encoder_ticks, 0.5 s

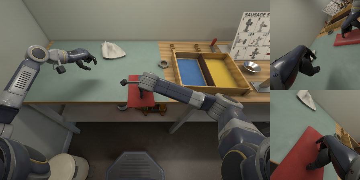R joints 26 56 -86 99 22 -84 69, 499 -37 876, 0 0 -100, 100 0 0, 62, tips 15 -5 125, 15 100 125, 6 44 74, -10 40 66, -21 39 59. L joints 63 63 -70 83 96 -58 -43, 578 240 989, 25 -25 -94, -62 70 -35, 16, tips 15 -25 124, 15 -69 125, 6 -44 74, -10 -40 66, -22 -39 60. Torso joints 579. Base. Head 0 55. Camera 106 1 1430, 57 0 -82, 0 -100 0
2340,2690,1066,3171,2303,1090,2834,62,15,-5,125,15,100,125,6,44,74,-10,40,66,-21,39,59,2760,2770,1255,2989,3140,1387,1557,16,15,-25,124,15,-69,125,6,-44,74,-10,-40,66,-22,-39,60,579,0,0,2048,2048,2673

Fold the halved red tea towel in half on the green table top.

2341,2691,1066,3181,2299,1083,2836,64,15,-7,124,15,98,126,6,44,74,-10,40,66,-21,39,59,2760,2770,1255,2989,3140,1387,1557,16,15,-24,124,15,-68,125,6,-43,75,-10,-40,67,-21,-39,59,579,0,0,2048,2048,2672
